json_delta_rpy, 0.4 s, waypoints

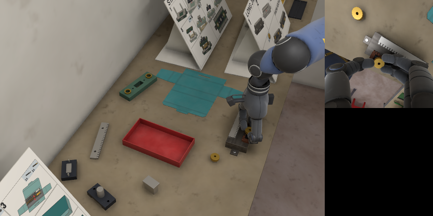R 493 -137 48, -1 0 -100, 72 -70 -1, 15, tips 0 -22 158, 15 16 160, -15 15 160. Base. Camera 86 670 987, 50 -52 -69, -73 -69 -1

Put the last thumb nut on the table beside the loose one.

{"arm": {"position": {"x": 0.1, "y": -0.5, "z": 2.7}, "rotation": {"roll": 0.4, "pitch": -0.1, "yaw": 25.7}, "grip": 0.00, "thumb": {"thumb_x": 0.0, "thumb_y": 9.6, "thumb_z": -4.8}, "index": {"index_x": 0.0, "index_y": -8.3, "index_z": -3.7}, "middle": {"middle_x": 0.0, "middle_y": -7.5, "middle_z": -3.5}}, "base": {"forward": -0.1, "left": 0.1, "turn_left": 0.0}}
